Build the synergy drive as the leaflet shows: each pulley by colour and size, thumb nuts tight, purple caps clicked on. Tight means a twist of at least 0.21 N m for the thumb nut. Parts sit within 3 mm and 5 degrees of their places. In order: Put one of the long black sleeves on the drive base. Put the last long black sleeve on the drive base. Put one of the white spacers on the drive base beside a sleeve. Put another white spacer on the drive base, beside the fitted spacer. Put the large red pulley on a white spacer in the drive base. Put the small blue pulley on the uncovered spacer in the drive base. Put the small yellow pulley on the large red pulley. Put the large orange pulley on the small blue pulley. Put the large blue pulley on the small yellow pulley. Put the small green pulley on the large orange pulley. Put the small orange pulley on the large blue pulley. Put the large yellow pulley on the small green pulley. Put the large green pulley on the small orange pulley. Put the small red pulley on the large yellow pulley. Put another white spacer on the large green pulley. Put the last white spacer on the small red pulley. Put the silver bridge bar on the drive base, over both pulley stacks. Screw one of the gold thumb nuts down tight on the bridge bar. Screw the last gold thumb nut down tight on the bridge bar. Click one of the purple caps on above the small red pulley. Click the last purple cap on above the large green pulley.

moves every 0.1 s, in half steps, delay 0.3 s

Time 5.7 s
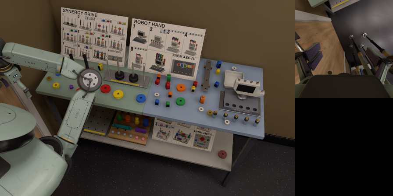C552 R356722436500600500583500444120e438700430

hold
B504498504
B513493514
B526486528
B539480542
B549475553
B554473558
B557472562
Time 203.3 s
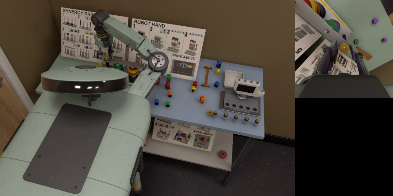C552 R440751522500600500419500441037e509715469

R500500500500382500500
R499500499500384500500e500498500
R500502500500382500500
R501500501500382500500e500492497
R500500500500382500500e500494497
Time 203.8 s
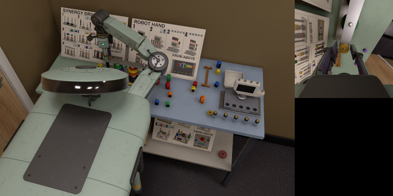C552 R440751522500600500510500401037e509715469

R500500500500384500500
R499500499500382500500e500500500
R499500501500382500500e500500500
R501500501500382500500
R500500500500384500500e499508504
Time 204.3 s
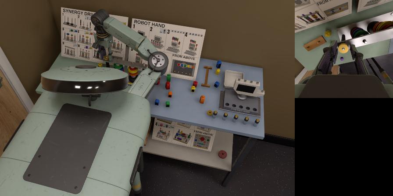C552 R440751522500600500591500459037e509715469

R500502500500390500500e503498497
R500498500500430500500
R500500500500472500500
hold
hold
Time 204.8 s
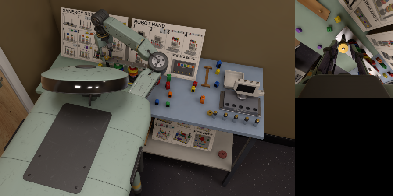C552 R440751522500600500582500558037e509716469

R500500500500508500463
R500500500500516500500
R500500500500538500500
R500500500500562500500
R501500501500586500500
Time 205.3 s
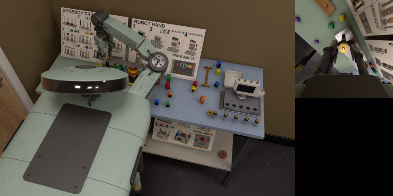C552 R440751522500600500575500566037e509716470

R501500501500602500500
R501500501500610500500e498462482
R501500501500610500500
R501500501501610499500
R503500503501612499500e498488496
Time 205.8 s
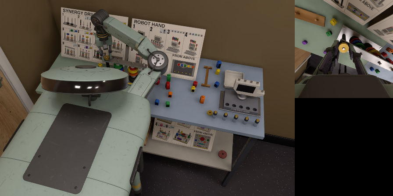C552 R440751522500600499599500513027e509712468

R503500503500610500500
R503500503500612500500e502506504
R503500503501612499500
R503500503500612497500e499502501
R503500503499612499500e499502501
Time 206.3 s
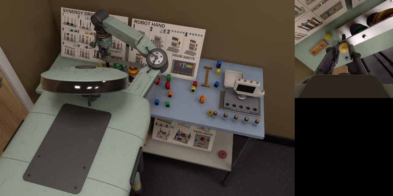C552 R440751522499600500567500426027e508706465

R503500503499612499500e500508503
R504500501500610500500e501504501
R504500501499610499500e499496499
R504500501499610499500e499500501
R504500501499612499500
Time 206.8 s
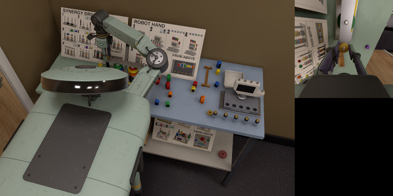C552 R440752522499600500476500403027e508706465

R504500501499608499500e499500501
R503500500499610499500e500500500
R503500500499610499500e500504503
R503500500499610499500e500500500
R503500500499610499500e501506501
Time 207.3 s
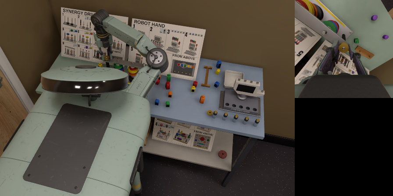C552 R440752522499600500406499465027e508706465

R503500500499612499500e500502500
R503500500500612500500e500496497
R503500500500610500500e500498500
R501500499499610499500e499494499
R501500499499610499500e500504503
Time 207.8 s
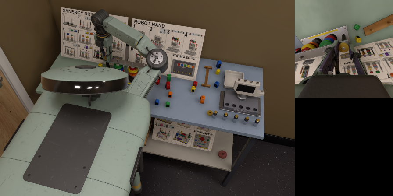C552 R440752522499600500419500559027e508707465

R501500499499608499500e500500500
R500500500499600499500
R500500500500568500500
hold
hold
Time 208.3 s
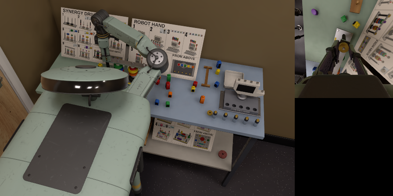C552 R440752522500600500502500600027e509706465

R500500500500500500500
R500500500500500500510
R500500500500494500500
R500500500500484500500
R500500500500462500500
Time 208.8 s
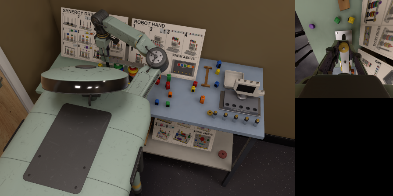C552 R440752522500600500532500595027e508704464

R500500500500438500500
R500500500500410500500
R500500500500394500500
R500502500500386500500e502540518
R500500500500384500500
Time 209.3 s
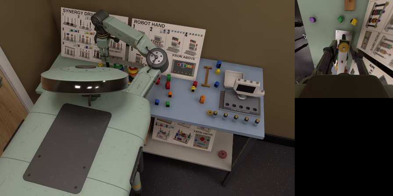C552 R440752522500600500507500600037e508706465

R501500501500384500500
R500500500501384499500e499508504
R500502500500380500500
R500500500500382500500e500506503
R500500500500382500500e500492497
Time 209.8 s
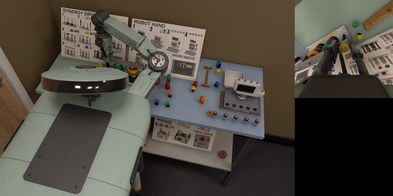C552 R440752522500600500420500560037e509715469

R500500500500384500500
R500498500500382500500e500494497
R499500501500384500500
R500500500501384501500e503504500
R499502499500384500500e503498497
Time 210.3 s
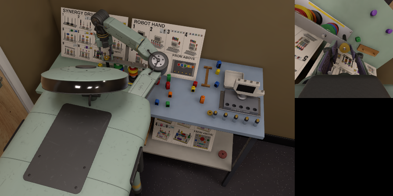C552 R440752522500600500408500460037e509715469

R500500500500380500500
R500498500500384500500e501500499
R500500500500384500500e500494497
R503500500500384500500e501498499
R500500500500382500500e503498497
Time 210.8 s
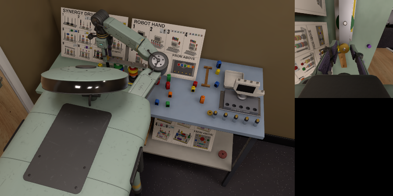C552 R440752522500600500489500401037e509716469

R500500500500384500500
R500500500500384500500e500500500
R500500500500380500500e499496499
R500500500500382500500e501498499
R499500499500384500500e499494499
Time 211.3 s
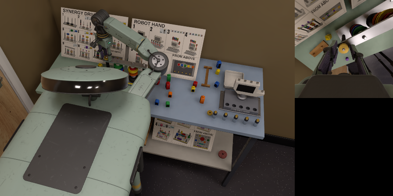C552 R440752522500600500580500440037e509715469

R500500500500384500500
R500500500500392500500
R500500500500428500500
R500502500500472500500
R500500500
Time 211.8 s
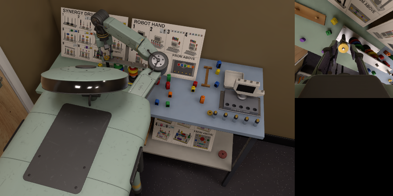C552 R440752522500600500592500539037e509715469

hold
R500500500500502500463
R500500500500506500500
R500500500500516500500
R500500500500538500500
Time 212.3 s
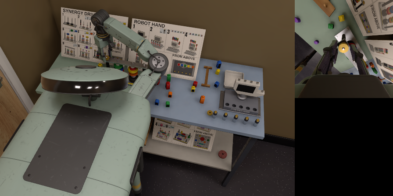C552 R440752522500600500575500566037e509718470

R501500501500562500500
R501500501500590500500e502470486
R501500501500606500500
R501500501500614500500
R501500501500616500500
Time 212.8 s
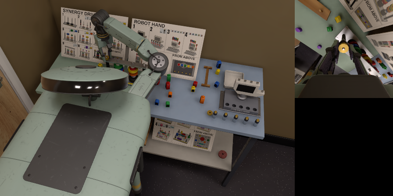C552 R440752522500600500589500545028e509716469

R501500501500618500500
R501500501500616500500e495476490
R501500501500616497500e497488494
R501500501499616499500e499500501
R501500501499618499500e499500501
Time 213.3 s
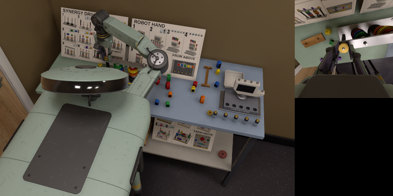C552 R440752522499600500586500449027e509707465

R503500503500618500500e500504503
R503500503500618497500e499500501
R503500503499618499500e499504504
R503500503500618500500e499500501
R503500503500616500500e498494496
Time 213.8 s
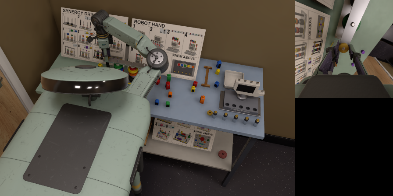C552 R440752522499600500500500400027e509707465

R503500503500616500500e499498499
R504500501499618499500e500500500
R504500501499618499500e500504503
R504500501499620499500e500500500
R504500501500616500500e501506501
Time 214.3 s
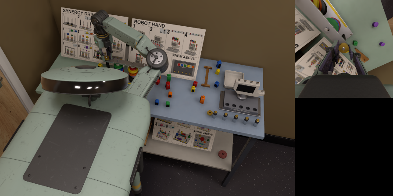C552 R440752522499600500413500450027e508706465

R504500501500616500500
R504500501499618499500e500500500
R503500500499618499500e500498500
R503500500499616499500e502508504
R503500500499618499500e500500500
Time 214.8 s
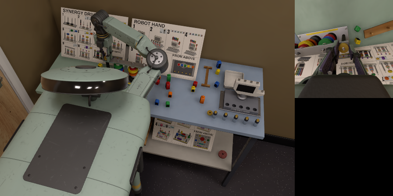C552 R440752522499600500413499550027e508706465

R503500500499616499500
R503500500499610499500
R503500500499572499500
hold
hold
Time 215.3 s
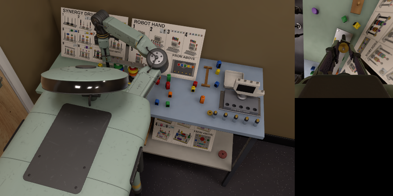C552 R440752522499600500499500600027e508705464

hold
R501500499500494500510
R501500499500484500500
R500500500500462500500
R500500503499438499500
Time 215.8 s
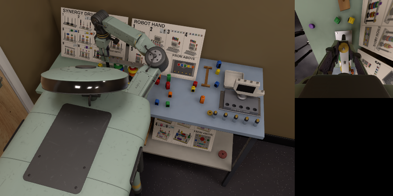C552 R440752522500600500531500595027e507702463

R500500500499412499500
R500500500500394500500
R500502500500386500500e508544518
R500500500500386500500
R500500500500386500500
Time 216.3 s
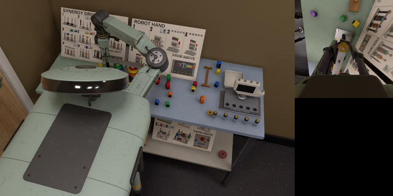C552 R440752522500600500489500599037e508705464

R500500500500386500500
R499500499500384500500e499514507
R497502500500386500500e499502501
R500500500500384500500
R500500500500386500500e501498499
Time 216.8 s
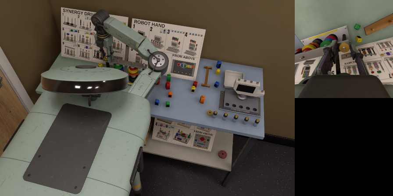C552 R440752522500600500409500542037e509715469

R500500500500386500500
R500500500501384501500e499500501
R500500500500384500500e501496496
R501500501500384500500
R500498500500386500500e500494497
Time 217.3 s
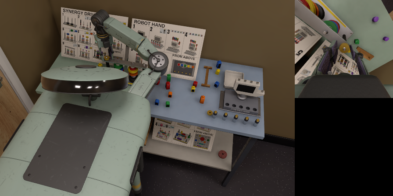C552 R440752522500600500416500445037e509715469

R500500500500386500500e501496499
R501500499500384500500e504502498
R499502499500386500500e501498499
R500502500500386500500
R500498500500384500500e501500499
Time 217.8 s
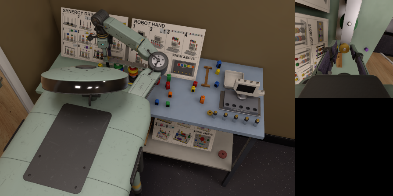C552 R440752522500600500504500400037e509715469

R500500500500386500500e501500499
R501500501500386500500
R500500500500388500500e499496499
R499500501500392500500e500494497
R500500500500428500500
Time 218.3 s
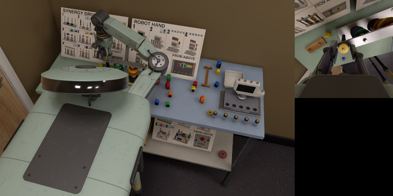C552 R440752522500600500588500452037e509715469

R500500500500470500500
hold
hold
R500500500500506500463
R500500500500516500500
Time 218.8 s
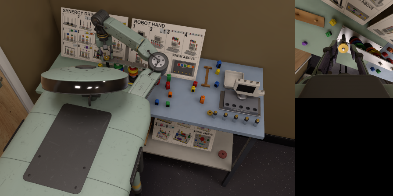C552 R440752522500600500598500521037e509716469

R500500500500540500500
R500498500500564500500
R503498500500588500500
R501498501500604500500
R503498500500612500500
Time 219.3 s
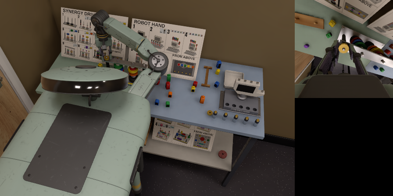C552 R440752522500600500600500508028e509715469

R503498500500614500500
R503498500500614500500e498482493
R501498501500614500500
R501498501499614499500e499496499
R501498501499614499500e497500500
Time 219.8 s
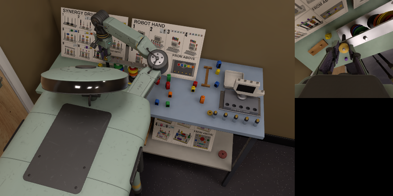C552 R440752522499600500570500428027e509708466

R501498501499612499500e499496499
R501498501500614500500e500498500
R501498501500616500500e500498500
R501498501500616500500e500506503
R501498501500616500500
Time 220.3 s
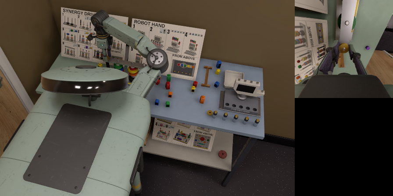C552 R440752522500600500477500403027e508706465

R501498501500614500500e499502501
R501498501499614501500e500500500
R501498501499618501500e502508504
R501498501500618500500e499496499
R504496501500618500500e499496499
